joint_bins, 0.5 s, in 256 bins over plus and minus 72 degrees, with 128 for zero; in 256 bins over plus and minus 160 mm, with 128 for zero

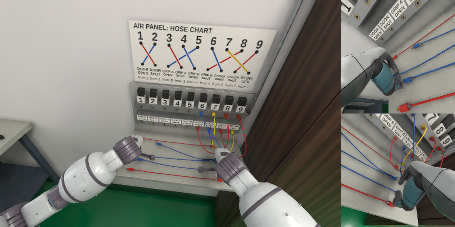R joints 71 41 -72 100 28 -63 46, 772 -132 42, 15 -12 -98, 95 28 11, 12, tips 24 36 133, 26 81 135, 8 54 92. L joints 30 27 -23 114 -8 -98 48, 649 279 17, 2 19 -98, -87 -48 -11, 0, tips 25 -45 134, 27 -72 136, 8 -56 79. Torso joints 537. Base. Camera 276 -102 708, 70 35 -63, 48 -88 4

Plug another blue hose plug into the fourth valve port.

125 130 128 139 125 123 130 25 128 128 128 128 128 128 128 128 129 122 134 135 132 133 131 127 0 128 128 128 128 128 128 128 128 128 128 128 128 128
